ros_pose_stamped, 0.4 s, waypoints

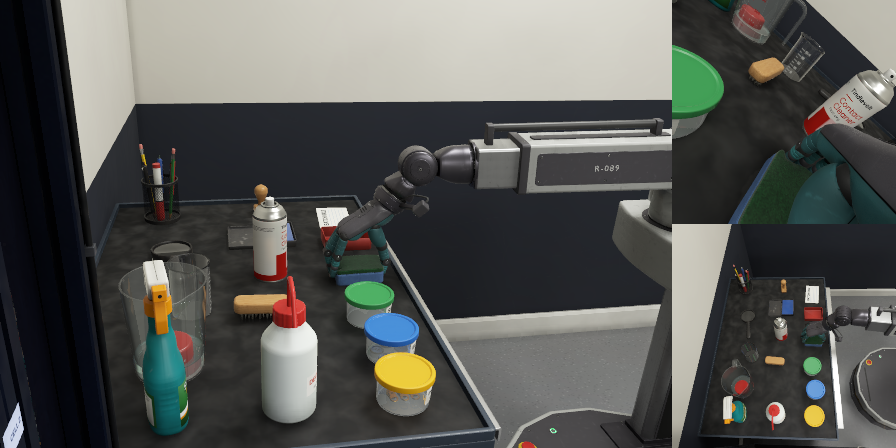R 690 -67 21, 0 0 -100, 100 0 0, 82, tips 17 -1 122, 21 96 121, 4 95 123, -13 95 119, -28 93 103. Camera 935 990 565, -17 -91 -38, -98 18 3
pose: {position: {x: 0.6900, y: -0.0668, z: 0.0211}, orientation: {x: -0.707, y: -0.707, z: 0.001, w: 0.003}}
gripper: {position: 0.0818}
thumb: {thumb_x: 0.0168, thumb_y: -0.0013, thumb_z: 0.1220}
index: {index_x: 0.0214, index_y: 0.0958, index_z: 0.1212}
middle: {middle_x: 0.0042, middle_y: 0.0951, middle_z: 0.1233}
ring: {ring_x: -0.0127, ring_y: 0.0954, ring_z: 0.1192}
little: {little_x: -0.0279, little_y: 0.0933, little_z: 0.1026}

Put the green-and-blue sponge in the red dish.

pose: {position: {x: 0.6904, y: -0.1136, z: 0.0422}, orientation: {x: -0.707, y: -0.707, z: 0.000, w: 0.003}}
gripper: {position: 0.0671}
thumb: {thumb_x: 0.0167, thumb_y: 0.0020, thumb_z: 0.1222}
index: {index_x: 0.0213, index_y: 0.0932, index_z: 0.1218}
middle: {middle_x: 0.0042, middle_y: 0.0936, middle_z: 0.1234}
ring: {ring_x: -0.0126, ring_y: 0.0952, ring_z: 0.1195}
little: {little_x: -0.0279, little_y: 0.0936, little_z: 0.1029}
